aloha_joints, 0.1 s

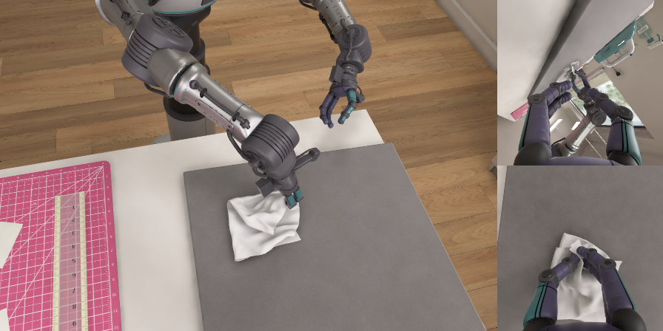R joints 107 37 43 44 -40 -66 17, 468 -314 894, 19 20 -96, 90 -43 9, 0, tips 0 -5 97, 8 2 98, -8 4 98. L joints 73 1 103 46 132 34 -24, 466 -133 921, 23 -93 -29, 74 -3 67, 18, tips 0 15 96, 8 -14 97, -8 -14 97. Torso joints 275. Camera 583 -679 1510, -28 51 -82, 85 52 3
[1.270, 0.014, 1.805, 0.811, 2.299, 0.600, -0.412, 0.22, 0.000, 0.015, 0.096, 0.008, -0.014, 0.097, -0.008, -0.014, 0.097, 1.862, 0.648, 0.754, 0.763, -0.700, -1.159, 0.299, 0.00, 0.000, -0.005, 0.097, 0.008, 0.002, 0.098, -0.008, 0.004, 0.098, 0.275]

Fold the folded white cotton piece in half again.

[1.270, 0.014, 1.805, 0.812, 2.299, 0.600, -0.412, 0.21, 0.000, 0.015, 0.097, 0.008, -0.014, 0.097, -0.008, -0.014, 0.097, 1.873, 0.656, 0.748, 0.790, -0.705, -1.147, 0.311, 0.00, 0.000, 0.005, 0.092, 0.008, -0.008, 0.093, -0.008, -0.004, 0.094, 0.275]
